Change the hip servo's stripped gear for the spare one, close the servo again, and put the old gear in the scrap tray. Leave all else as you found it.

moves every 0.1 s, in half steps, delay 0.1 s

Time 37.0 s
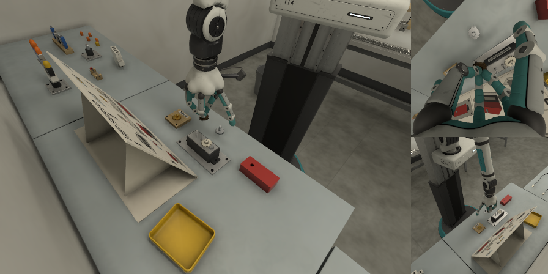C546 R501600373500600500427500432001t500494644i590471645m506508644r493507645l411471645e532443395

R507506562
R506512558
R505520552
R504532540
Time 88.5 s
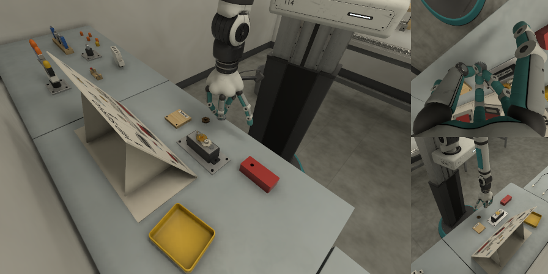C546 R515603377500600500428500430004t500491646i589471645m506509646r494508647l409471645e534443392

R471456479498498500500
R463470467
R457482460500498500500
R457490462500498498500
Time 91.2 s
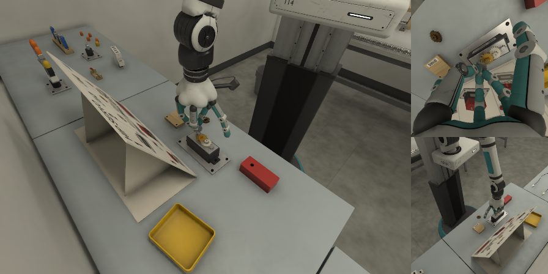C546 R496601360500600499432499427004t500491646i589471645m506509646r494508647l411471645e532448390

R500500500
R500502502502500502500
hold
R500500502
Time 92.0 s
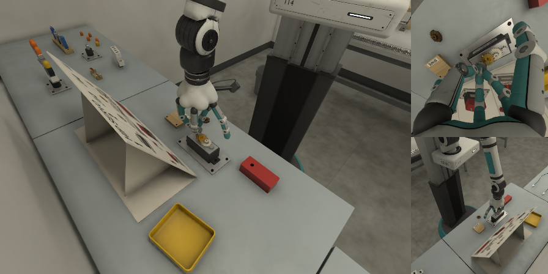C546 R496602359499600501432500427004t500491646i589471645m506509646r494508647l411471645e532448389

R500500502
R502502502
hold
R500500502
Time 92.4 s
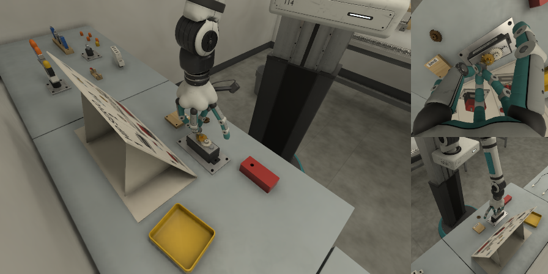C546 R496603359499600501432500427004t500491646i589471645m506509646r494508647l411471645e532449388

R500500502
hold
hold
hold
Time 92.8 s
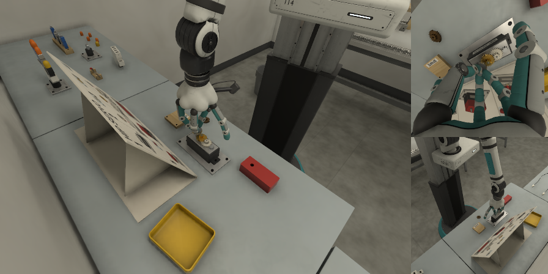C546 R496603359499600501432500427004t500491646i589471645m506509646r494508647l411471645e532449388

R500500502
hold
hold
hold
R500498502498502500500
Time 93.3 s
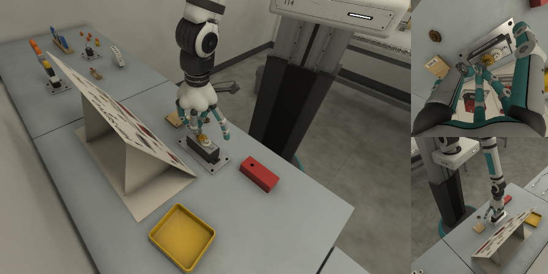C546 R496603359499600501432500427004t500491646i589471645m506509646r494508647l411471645e531449388

hold
R500500502
R500500502500502500500
R501500504
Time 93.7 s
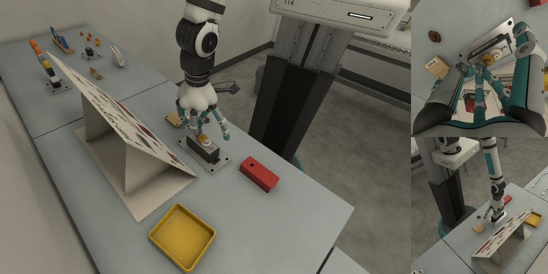C546 R496604359499600500431499428004t500491646i589471645m506509646r494508647l411471645e531449388

R501500504
R500502502
R502502502
R502502502
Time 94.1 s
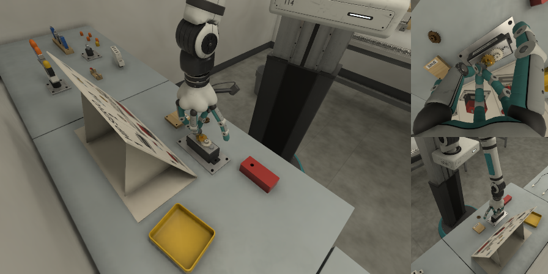C546 R496604360499600500431499428004t500491646i589471645m506509646r494508647l411471645e531450388

R500502502
hold
R501502504
hold
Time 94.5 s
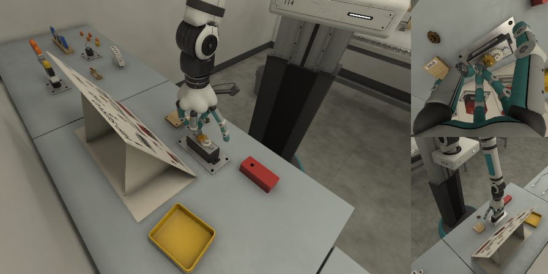C546 R496605360499600500431499428004t500491646i589471645m506509646r494508647l411471645e531450388

R500502502
R500502502
R500502502
hold
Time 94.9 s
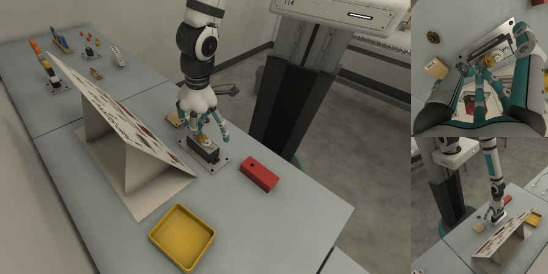C546 R496605360499600500431499428004t500491646i589471645m506509646r494508647l411471645e531451388

R502504502
hold
hold
hold
hold
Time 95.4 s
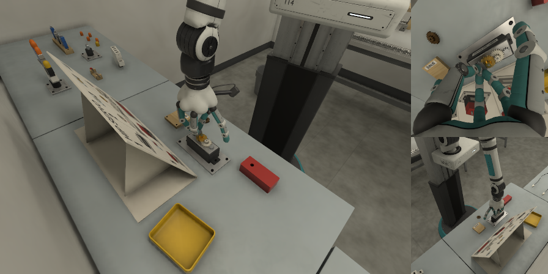C546 R496605360499600500431499428004t500490646i589471645m506509646r494508647l411471645e531451388

hold
Rt500510494m494492494r506492494
Rt500501500m500499500r500499500
Rt500499500m500501500r500501500
Rm500501500r500501500
Rt500500499m500500499r500500499
Rt500499499m501500499r500501499
Rt500495499i502499499m503504499r497504499l498499499
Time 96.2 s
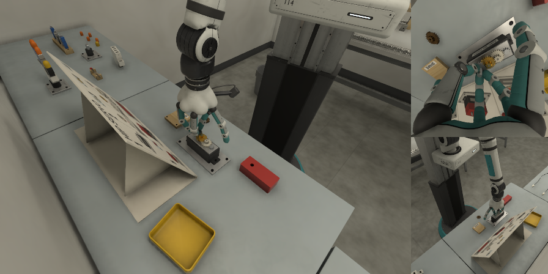C546 R496606360499600500431499428008t500489647i589471645m507511647r493510647l411471645e530451387

Rt500490500i512496493m505507500r495507500l488496494
Rt500489501i513496492m507509501r494509501l487496492
Rt500489501i513496492m507509501r493509501l487496492
Rt500490500i511497493m507509500r493509500l489496491
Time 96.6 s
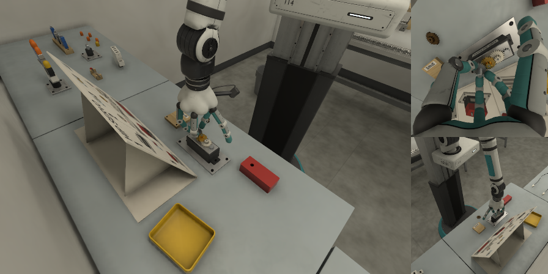C546 R497606360499600500431499428024t500479646i598468640m512516646r489516646l401468640e530451387

Rt500489500i509497494m507509500r493509500l490497492
Rt500489500i507498494m507510500r493510500l496499496
Rt500490500m507509500r493510500l494498494
Rt500493500i503499497m504506500l496499496
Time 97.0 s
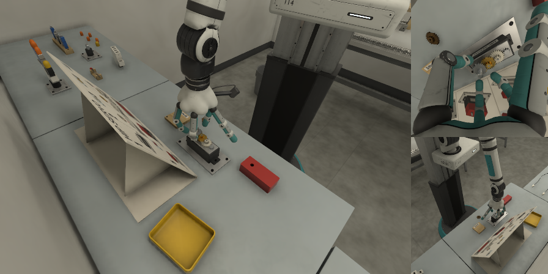C546 R496606360499600500431499428051t500466647i610465632m520527646r481527647l391465633e530451387

Ri503499497
Rr499501500
hold
Ri503499497
R500498502
hold
R500496502
hold
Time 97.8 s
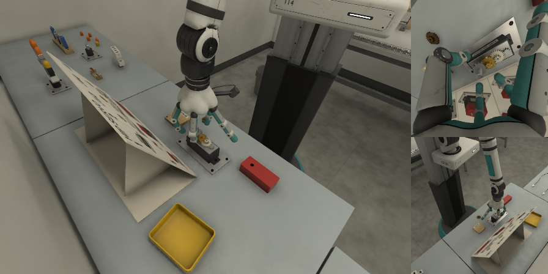C546 R496606360499600500431499428066t500459647i611464631m524533646r476533647l391465633e530451387

R500496502
hold
hold
R500498502
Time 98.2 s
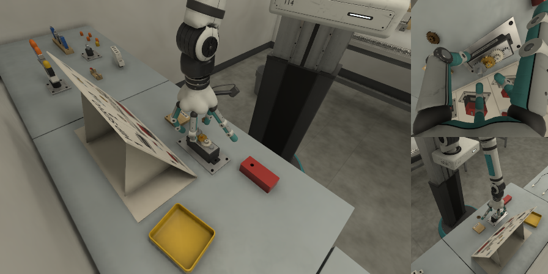C546 R496605360499600500431499428066t500459647i611464631m524533646r476533647l391465633e531451388

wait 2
R500490502
R500482502
R500474502
R502470502
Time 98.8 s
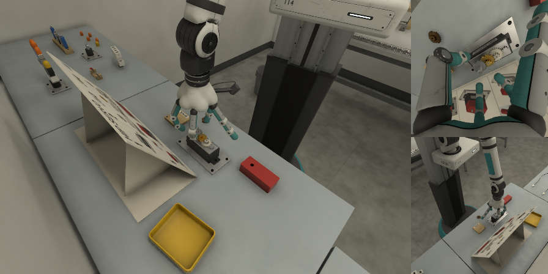C546 R496603360499600500431499428066t500459647i611464631m524533646r476533647l391465633e531449388

R507466496
R516464490500502498500
R527470482
R538480476
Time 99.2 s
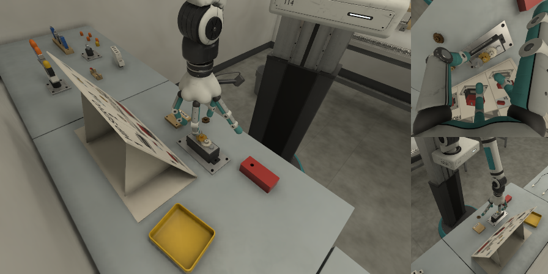C546 R499596358499600500430500429066t500459647i611464631m524533646r476533647l391465633e535444390

R549488469
R556490466
R562494463500502500500
R565498460
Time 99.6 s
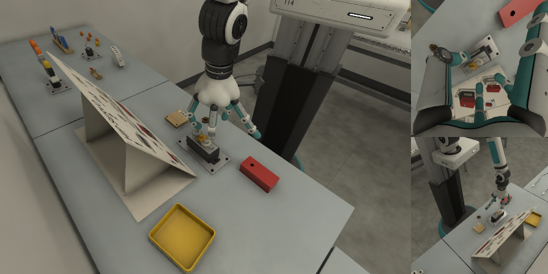C546 R510593350499600500430500429066t500459647i611464631m524533646r476533647l391465633e542441387

R567500460
R567502460500502498500
R566506462
R564510462498502498500
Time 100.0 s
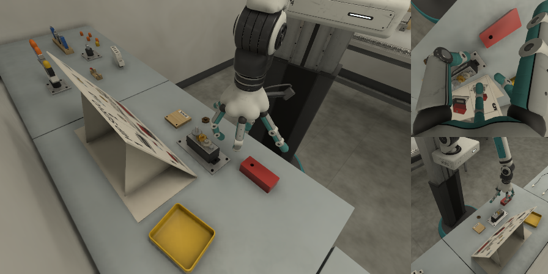C546 R525594341499600501428500430066t500459647i611464631m524533646r476533647l391465633e550441381

R556514466
R549520471
R538528478
R527536484500502500500
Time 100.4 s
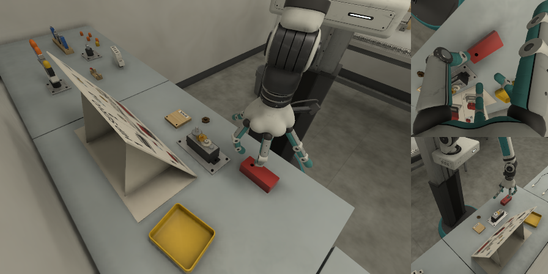C546 R537598333500600500428500431066t500459647i611464631m524533646r476533647l391465633e556443375

R514538491
R506536499
R502530502
R500524502
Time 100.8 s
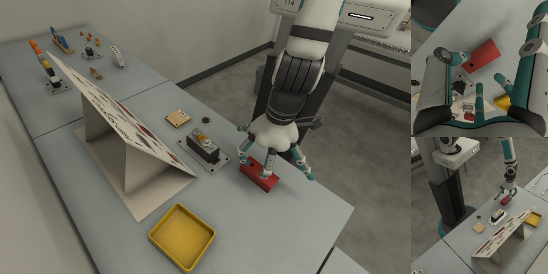C546 R540607331499600501427500431066t500459647i611464631m524533646r476533647l391465633e557450369

R501520504
R501516504
R500510502
R500504502
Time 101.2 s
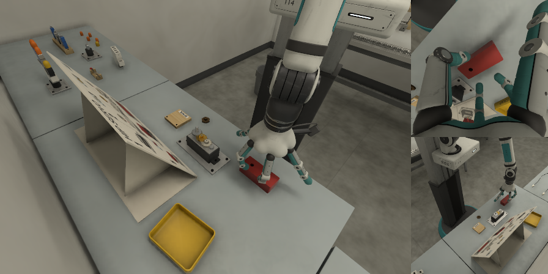C546 R540611331500600501427500431066t500459647i611464631m524533646r476533647l391465633e556454366

hold
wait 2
R498500502
hold
hold
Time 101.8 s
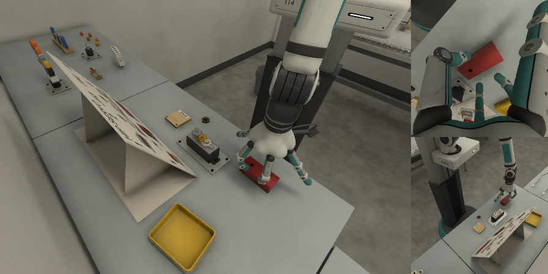C546 R540612331500600500427500431066t500459647i611464631m524533646r476533647l391465633e556454366

hold
R501508504
R499518504
R498526502
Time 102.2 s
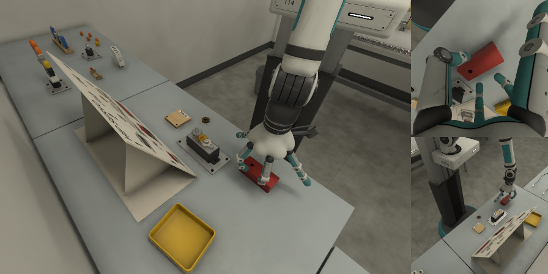C546 R540613331500600501427500431066t500459647i611464631m524533646r476533647l391465633e555455365

R498526502
R499522504
R498516502
R501512504
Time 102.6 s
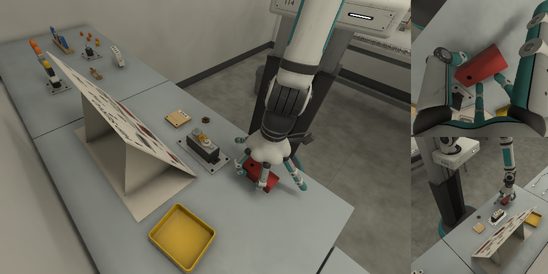C546 R540619331500600501427500431066t500459647i611464631m524533646r476533647l391465633e554460363

R500508502
hold
hold
R501498504
hold
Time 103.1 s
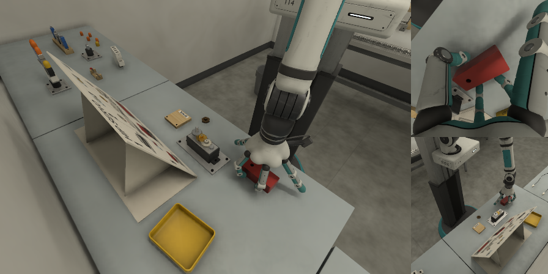C546 R540621331500600500427500431066t500459647i611464631m524533646r476533647l391465633e554462362

Rt500502500i502499498m499499500r501499500
Rt500505500m498497500r503496500
Rt500505500
Rt500505500m498497500r503496500
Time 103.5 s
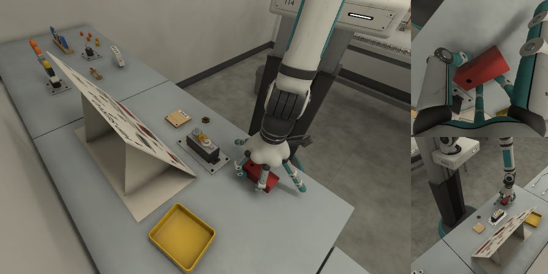C546 R540621331500600500427500431063t500461647i612464630m523532646r477532647l391465633e554462362

Rt500505500m498497500r503496500
Rt500505500m498497500r503496500
Rt500505500m498497500r503496500
Rt500505500m498497500r503496500
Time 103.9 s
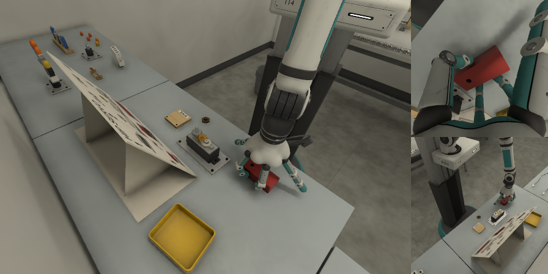C546 R540621331500600500427500431051t500468647i613463629m521529646r480527647l391465633e554462362

Rt500500499m498497501r500500499
Rt500499499m497496500r500500499
Rt500511495i499500501m496494497r506492496l497499497
Rt500522491i496501503m491488493r511484493l500499500
Rt500529485i493502506m488482489r514480489l503501503
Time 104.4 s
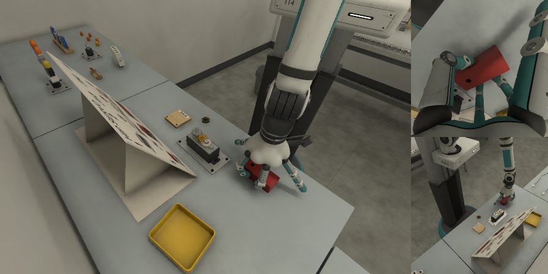C546 R540621331500600500427500431045t500470646i612463630m518526646r482525646l391465633e554462362

Rt500527486i494502505r513480489l505502504
Ri494502505m489481490r512479489l506502505
Rt500525486i494502505l505502504
Ri494502504r511478489l505501503
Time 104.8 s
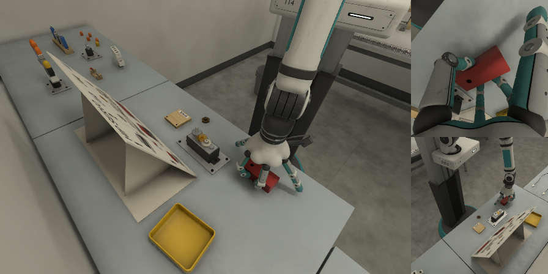C546 R540621331500600500427500431043t500472646i604466636m517526646r484525646l397467637e554462362

Ri495502504m490481490l503501502
R498490502
R498482502i497501502l504501502
R500472502i500500499r510478489l504501502
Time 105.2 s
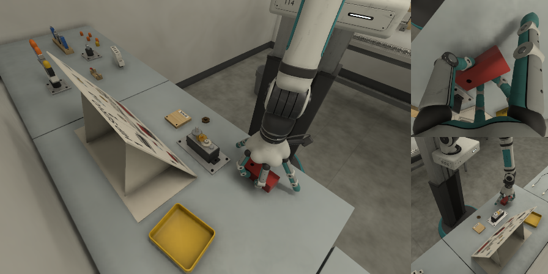C546 R540620331499600500427500431043t500472646i599468640m517526646r484525646l400468640e554461362

R500466502
R500462502i498501501l504501502
R498458502i494502504m491480490l504502502
R499452504
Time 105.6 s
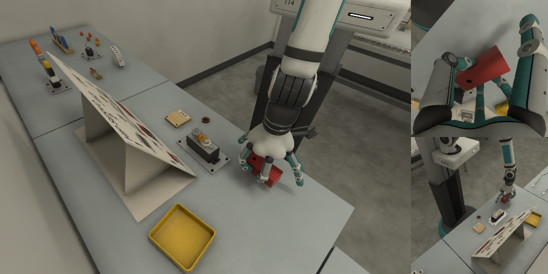C546 R540612331499600500427500431043t500472646i597469641m517526646r484525646l406469643e555456365

R497448505i496501502r510477489l504501502
R493444506
R486440509
R473442518t500525487i499500500r509477488
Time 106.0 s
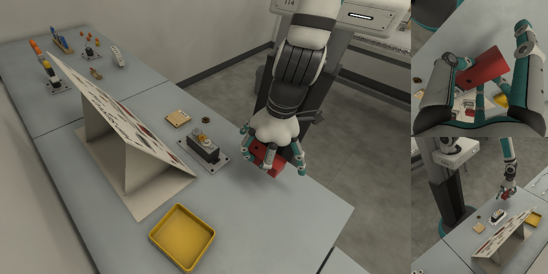C546 R539601332499600500427500431043t500472646i592470644m517525646r484525646l410471645e557447371

R461448527i498501501
R446460534
R436472536
R430486539
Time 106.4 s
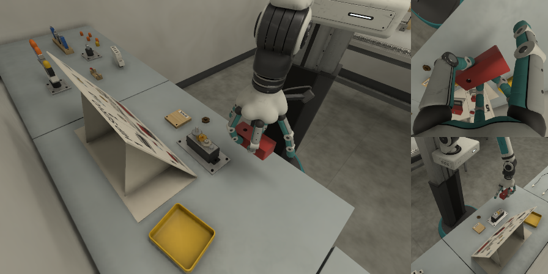C546 R529591338500600500427500431043t500471646i590471645m517525646r483524646l410471645e555439380

R431494541
R433498542
R437500542502500502500i499500500m492480490r509477488
R443502538
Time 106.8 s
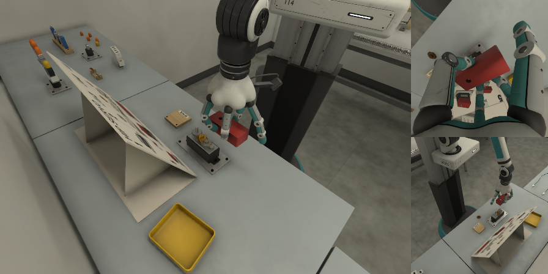C546 R514590346500600500427500431043t500471646i590471645m517525646r483524646l410471645e547439385

R446504534
R449508531
R457514527
R475522517
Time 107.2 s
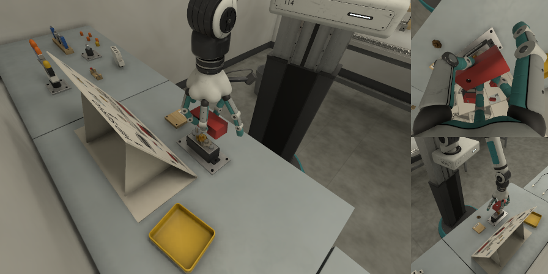C546 R502592353500600501427501431043t500471646i589471645m517525646r483524646l410471645e541441389

R491532508t500526486m493480490r508476488
R499532504
R501528504
R500520502
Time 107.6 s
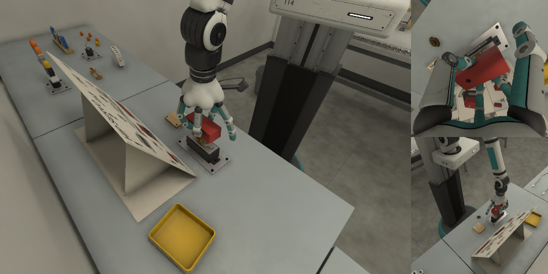C546 R500598355499600501427501431043t500471646i589471645m517525645r483524646l410471645e536445388

R500514502
R500510502
R502508502m494480491
hold
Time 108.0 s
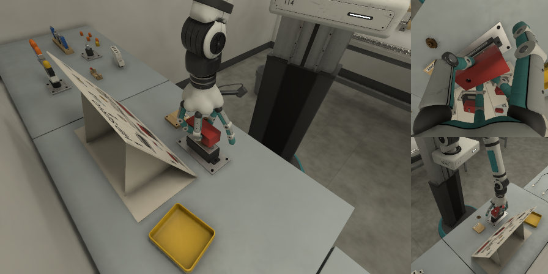C546 R500602355499600501427500431043t500471646i589471645m517525645r483524646l410471645e534448386

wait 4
Rm495480491r507476488
hold
hold
hold
R500500502500500502500
R502500500
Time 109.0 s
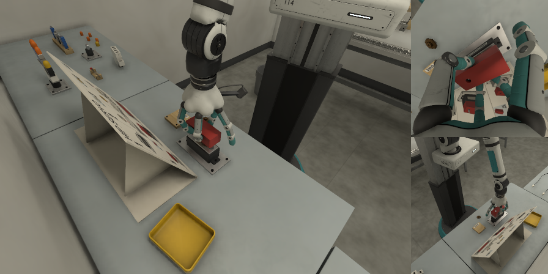C546 R500602355499600501427500431043t500471646i589471645m517524645r483524646l410471645e534449386

R502500500502498502500
R500500500
R500500500
R500502500502500500500m496480491
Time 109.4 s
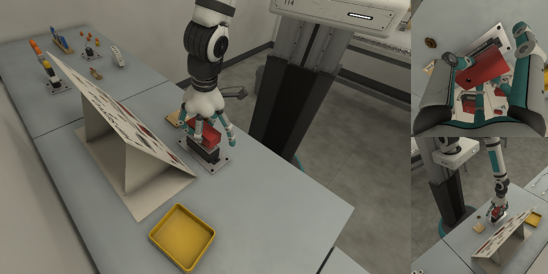C546 R500603354498600503428500431043t500471646i589471645m517524645r483524646l410471645e535449385

hold
hold
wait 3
R502500502
Rm496480491r506476488
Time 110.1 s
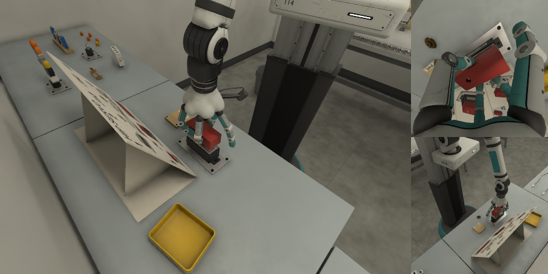C546 R500603354498600504428501431043t500471646i589471645m518524645r483524646l410471645e535450384

R501502504
R498502502
R498504502
hold
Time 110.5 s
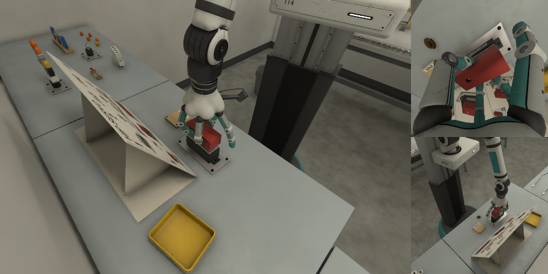C546 R500604354498600504428501431043t500470647i589471645m518524645r483524646l410471645e534450384

R500502502
R500502502
R502502502m497480492r505476488
hold
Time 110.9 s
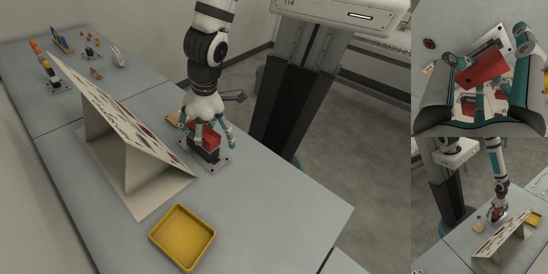C546 R500605354498600504428501431043t500470647i589471645m518524645r483524646l410471645e534451384

R500500502
hold
hold
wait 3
R498498502498502498500
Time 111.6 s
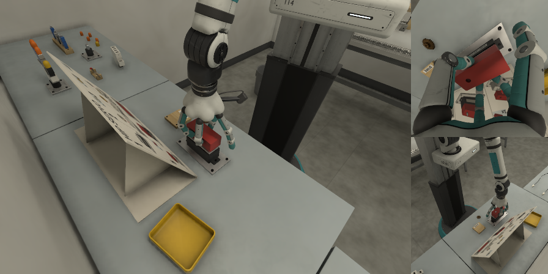C546 R500605354498600504428501431043t500470647i589471645m518524645r483523645l410471645e534451384

Rm497481492r504476489
R496498503500502500500
hold
R500500502
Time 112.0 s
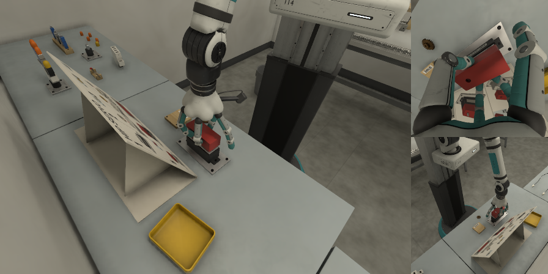C546 R500605354499600503427501432043t500470647i589471645m518524645r483523645l410471645e533451384

hold
hold
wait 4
R500498502500500498500
R500500502m498481492r503475488
